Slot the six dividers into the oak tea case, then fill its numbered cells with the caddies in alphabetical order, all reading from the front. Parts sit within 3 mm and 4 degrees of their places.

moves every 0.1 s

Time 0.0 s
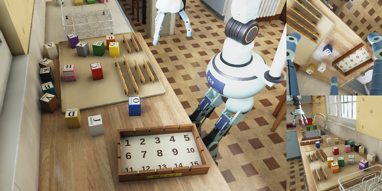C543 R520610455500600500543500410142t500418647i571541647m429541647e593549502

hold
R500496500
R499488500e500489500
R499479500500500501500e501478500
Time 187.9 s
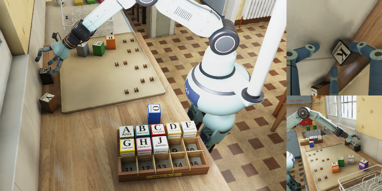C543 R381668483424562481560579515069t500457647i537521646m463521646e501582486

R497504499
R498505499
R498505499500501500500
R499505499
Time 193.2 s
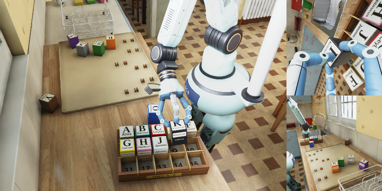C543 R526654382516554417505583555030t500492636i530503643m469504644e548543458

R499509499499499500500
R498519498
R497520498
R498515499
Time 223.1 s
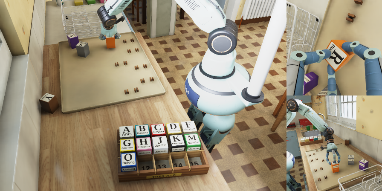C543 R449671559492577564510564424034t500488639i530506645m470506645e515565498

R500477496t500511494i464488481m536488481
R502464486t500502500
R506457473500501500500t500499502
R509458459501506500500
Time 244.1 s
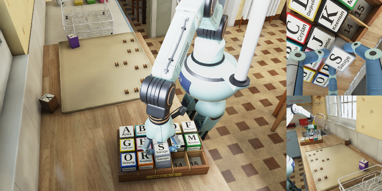C543 R512666365509600503509502400040t500480642i530511645m470512645e541572437

Rm539490479
hold
R500500499501500500500
R503502497504500504500t500508496i460491479m540490479
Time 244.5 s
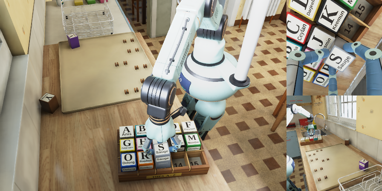C543 R512666365508600504510503401040t500480642i530511645m470512645e541573436

R506504495507500507500
R506506496506500507500m539490479
R503506497504500505500i461491480
R501504499
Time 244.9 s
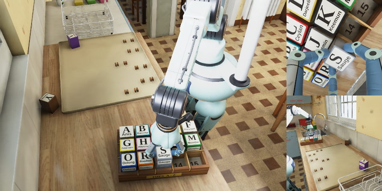C543 R514668363499599512509512401040t500480642i530512645m470512645e544576432

R500502500t500508497
R500501500i460491479m540490479
hold
Rm540491479
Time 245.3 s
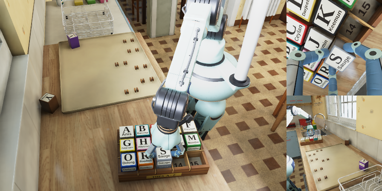C543 R514669363498599513509513401040t500480642i530512645m470512645e544577432

Ri461491480
Rt500506497i469489485m531489485
R500499502t500502499i489497497m511497497
R500497504t500499500i501501500m499500500
R500496504t500497500i502502500m498502500
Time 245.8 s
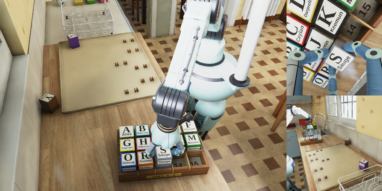C543 R514668364498599512509512401044t500479643i532512645m468512645e544576432

R500496503t500496500i503503500m496503500
R500495502t500485503i506508501m493507501
R499493503t500485503i505508501m495508501
R495491509t500488503i501505501m499505501
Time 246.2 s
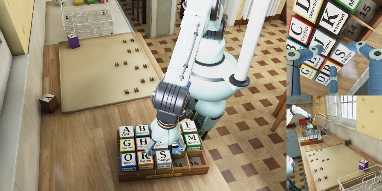C543 R513665366498599512509513401064t500464645i537519646m463519646e544574434

R490490517t500494501
R480492532501500500500t500497501
R471495545502499500500t500494500i503502500m497502500
R467497553503498500500m497502500
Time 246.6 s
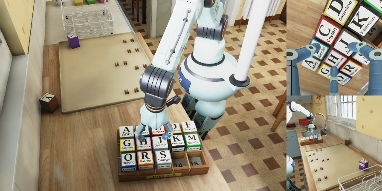C543 R506663378498599513509514401067t500459646i536520646m464520647e541567442

R466498555504497501500t500496500
R466498556505497501500
R466498557505496501500
R467499557506495501500
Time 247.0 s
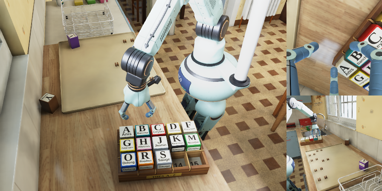C543 R489662406496598519515520403073t500455646i539522646m461522647e537559454

R468500556507495501500
R467501555507496501500
R466501554506496501500
R465499555506495502500
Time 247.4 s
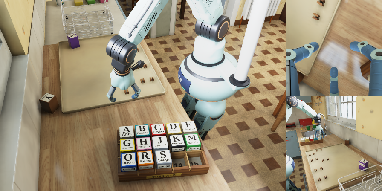C543 R475662430494596527521528406074t500455646i539522646m461522647e532556463

R464497557506495502500
R464498558506496502500
R464499558506496502500
R463499556507495502500
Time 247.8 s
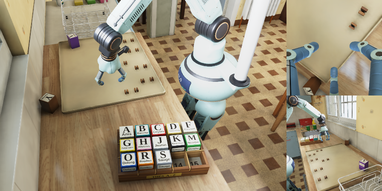C543 R459661455490593534527536410074t500455646i539522646m461522647e527554473

R463500554507495502500
R463500554506495503500
R464499555506495503500
R463498558506495503500
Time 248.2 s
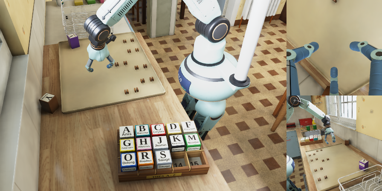C543 R446661476485590540531543415074t500455646i539522646m461522647e521556480

R462497559506496503500
R464498558506496503500
R465500557506495503500
R465502556506495503500
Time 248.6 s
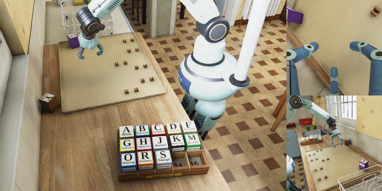C543 R430660501480587546535550421074t500455646i539522646m461522647e514559489

R464501555506495503500
R465501554506495504500
R467502553505495504500
R467501554505495503500
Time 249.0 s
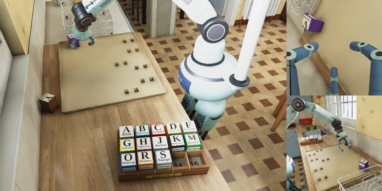C543 R414661528472582551539558428074t500455646i539522646m461522647e507565498

R467500555505495503500
R467500558505496504500
R467500560504497503500
R467502556503498502500
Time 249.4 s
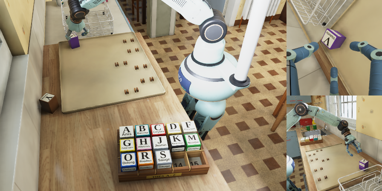C543 R402661550468578554541562433074t500455646i539522646m461522647e500574509

R470505547502499502500
R479509531
R488511517
R495508507
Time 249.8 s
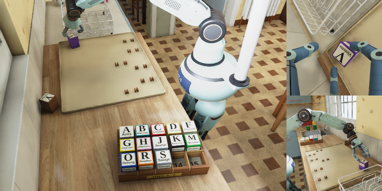C543 R393665565467577554540564435074t500455646i539522646m461522647e494585516

hold
hold
hold
R498509500
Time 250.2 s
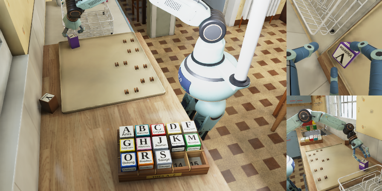C543 R393665565466577555540564435074t500455646i539522646m461522647e494585516

R498518501500499500500t500504500i496499500m503499500
R498518501t500508499i490495499m510495498
R499512501t500503500i497499500m503499500
Rt500510498i488493497m512493497
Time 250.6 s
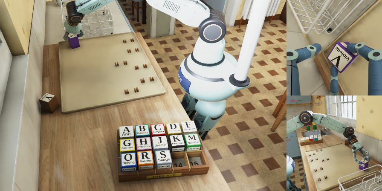C543 R392671565466577554541564435061t500461646i533519646m467519646e492589517

Rt500498501i503501501m497501501
R500500500i503502501m497502501
Ri504504501m496504501
Ri502502500m498502500
Rt500506500i495497500m505497500
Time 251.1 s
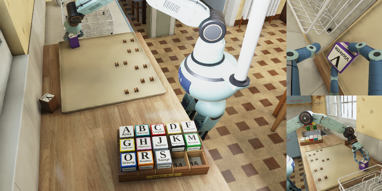C543 R392672565466577554541564435066t500459647i535521647m465521647e492589517

Rt500512500i490494500m510494500
R501500499t500512500i490494500m510494500
R501500498t500506500i499500500m501500500
R502500497t500504497i490496496m510496496
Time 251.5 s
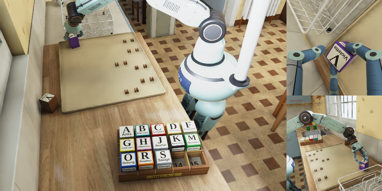C543 R392672565466577554541564435051t500471647i532517648m468517647e492589517

R502500496t500512494i477488490m523488490
R502498495t500522489i465481481m535481481
R502489497t500520490i463483480m536483480
R503478497t500511494i464488481
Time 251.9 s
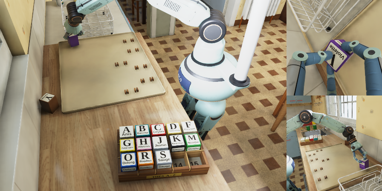C543 R393670563466577554541564435032t500490637i530506644m470506644e493587516

R509465490t500502500
R515456480499501500500t500500501m536491482
R522456467498503500500
R527464457497505499500
